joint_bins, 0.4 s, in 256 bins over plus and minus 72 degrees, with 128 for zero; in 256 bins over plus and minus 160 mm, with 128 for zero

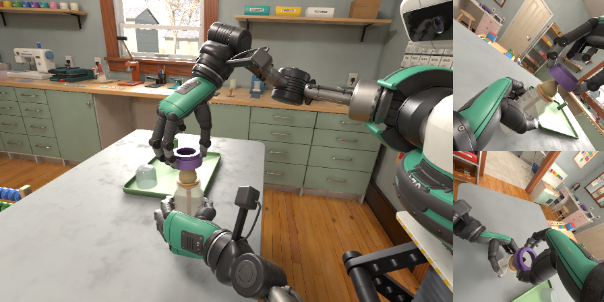R joints 105 29 -71 96 -98 74 -162, 551 22 990, 0 0 -100, 65 76 0, 50, tips 16 11 125, 24 75 125, 6 77 126, -10 43 56, -22 42 51. L joints 39 49 -47 120 7 -20 127, 550 14 883, 23 -96 -18, -97 -23 -2, 47, tips 16 -14 124, 21 -75 125, 4 -76 125, -12 -78 121, -27 -87 110. Torso joints 154. Base. Camera 423 410 1174, 13 -91 -39, -99 -16 5

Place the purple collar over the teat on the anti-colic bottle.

124 130 126 131 125 125 129 94 128 128 128 128 128 128 128 128 128 128 128 128 128 128 128 128 128 128 128 128 128 128 87 128 128 128 128 128 128 128 128 128 128 128 128 128 128 128 128 128 128 128
